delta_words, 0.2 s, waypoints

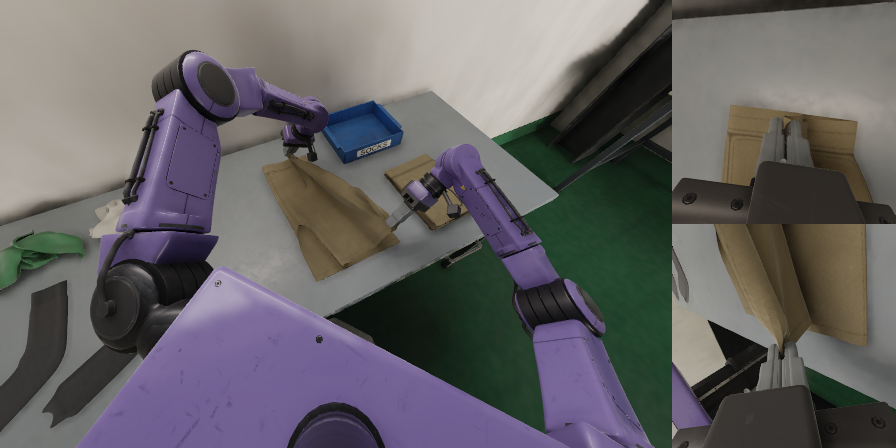R 155 531 308, -63 69 -37, 62 73 30, 4. L -170 565 621, -50 83 24, 84 39 38, 6. Base. Head 26 60. Camera 1436, 0 87 50, 100 0 0

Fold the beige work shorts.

R right 9 down 39 away 2 cw 2 tipleft 3 close 4 L right 6 down 16 away 4 tipnear 4 ccw 3 tipleft 2 close 2 B500500500
